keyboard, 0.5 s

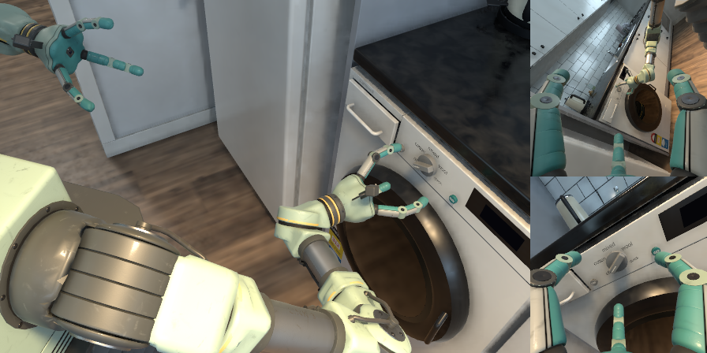R 266 708 622, 89 0 46, 24 87 -44, 115, tips 0 -66 147, 56 32 147, -56 33 147. L -278 495 705, 91 7 -42, -41 37 -83, 142, tips 0 82 147, 71 -41 147, -71 -41 147. Camera 1505, 0 75 67, 100 1 0

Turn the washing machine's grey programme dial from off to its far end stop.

R> d29 f2 w18 x33 thumb 0 11 0 index -13 -8 0 middle 13 -8 0
